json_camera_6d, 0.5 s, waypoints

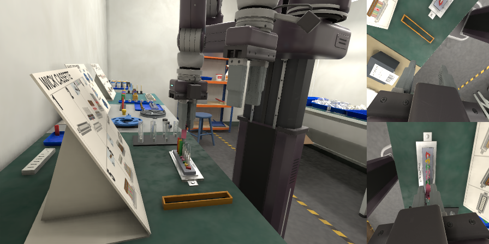R 7 6 619, -6 97 24, -91 4 -41, 13. L 116 -43 417, -6 97 24, 76 -11 64, 50. Base. Camera 284, 6 -97 -24
{"right": {"position": [0.007, 0.006, 0.619], "rotation": [0.404, 0.248, -0.880, -0.912, 0.042, -0.407], "gripper": 0.013}, "left": {"position": [0.116, -0.043, 0.417], "rotation": [-0.648, -0.224, 0.728, 0.759, -0.111, 0.642], "gripper": 0.050}, "base": [0.000, 0.000, 0.000]}

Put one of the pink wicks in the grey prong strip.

{"right": {"position": [0.007, 0.012, 0.621], "rotation": [0.404, 0.248, -0.880, -0.912, 0.041, -0.407], "gripper": 0.009}, "left": {"position": [0.116, -0.043, 0.417], "rotation": [-0.648, -0.223, 0.728, 0.759, -0.110, 0.642], "gripper": 0.050}, "base": [0.000, 0.000, 0.000]}
